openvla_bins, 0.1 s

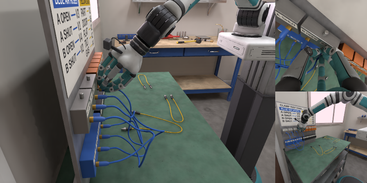R -104 -22 569, -67 69 28, 14 -25 96, 10, tips 0 -12 147, 12 -4 147, 7 10 147, -7 13 148, -13 -6 148. Base. Camera 520, 1 -90 -45

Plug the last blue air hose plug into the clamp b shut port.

128 127 128 128 128 128 19 128 128 128 128 128 128 128 128 128 128 128 127 128 129 127 128 128 128
